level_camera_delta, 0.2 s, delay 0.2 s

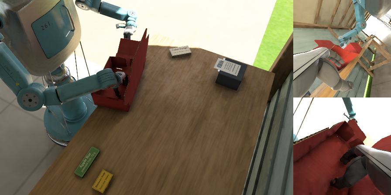R -124 891 688, 11 99 -2, 27 -1 96, 60, tips 15 9 125, 21 84 125, 4 84 125. L -110 906 983, -1 68 -74, 0 74 68, 62, tips 15 -8 124, 21 -85 125, 4 -85 125. Base. Camera 1689, 0 81 58, 100 0 0

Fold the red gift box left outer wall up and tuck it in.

R499508499501500500497t501504500i500501500m500500500 L506477490498506500501t500500500i500500500m500498500
